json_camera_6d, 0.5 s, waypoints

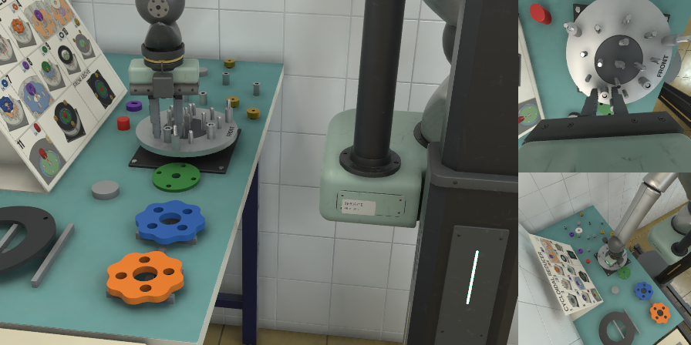R -155 -73 1255, -1 87 49, 100 -1 3, 25. Camera 614, 1 -87 -49
{"arm": {"position": [-0.155, -0.073, 1.255], "rotation": [-0.035, -0.487, 0.873, 0.999, -0.010, 0.034], "gripper": 0.025}}

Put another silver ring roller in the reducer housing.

{"arm": {"position": [-0.155, -0.092, 1.244], "rotation": [-0.035, -0.487, 0.873, 0.999, -0.011, 0.035], "gripper": 0.025}}
